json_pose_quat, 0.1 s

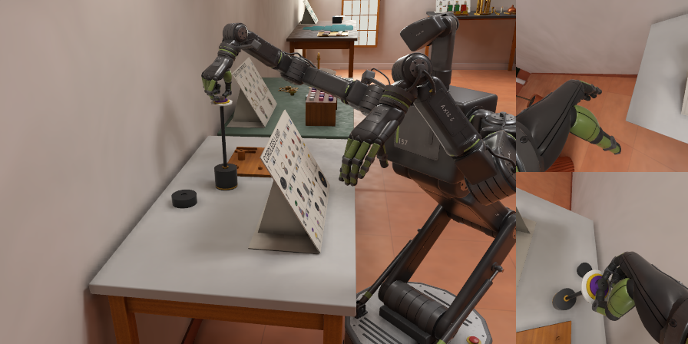R 499 -461 300, 0 0 -100, 96 28 1, 9, tips 17 29 106, 18 63 107, 7 43 73, -10 40 65, -21 39 58. L 549 215 296, 0 0 -100, -100 0 0, 96, tips 15 12 123, 21 -106 124, 4 -106 125, -13 -107 122, -28 -104 102. Base. Camera 1267 873 708, -51 -76 -40, -82 57 -3
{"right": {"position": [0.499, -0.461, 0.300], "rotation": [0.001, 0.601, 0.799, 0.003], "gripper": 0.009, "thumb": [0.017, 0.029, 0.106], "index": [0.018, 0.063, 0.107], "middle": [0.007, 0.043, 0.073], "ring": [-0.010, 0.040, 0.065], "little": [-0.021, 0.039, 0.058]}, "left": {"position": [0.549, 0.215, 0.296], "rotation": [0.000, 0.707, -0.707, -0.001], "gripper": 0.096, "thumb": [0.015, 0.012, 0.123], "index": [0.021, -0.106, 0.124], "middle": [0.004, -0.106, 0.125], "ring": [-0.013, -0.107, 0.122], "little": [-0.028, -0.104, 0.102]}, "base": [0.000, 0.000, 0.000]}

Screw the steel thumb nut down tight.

{"right": {"position": [0.498, -0.461, 0.299], "rotation": [0.000, 0.640, 0.768, 0.003], "gripper": 0.000, "thumb": [0.019, 0.049, 0.096], "index": [0.022, 0.043, 0.095], "middle": [0.007, 0.043, 0.070], "ring": [-0.010, 0.040, 0.062], "little": [-0.021, 0.039, 0.056]}}
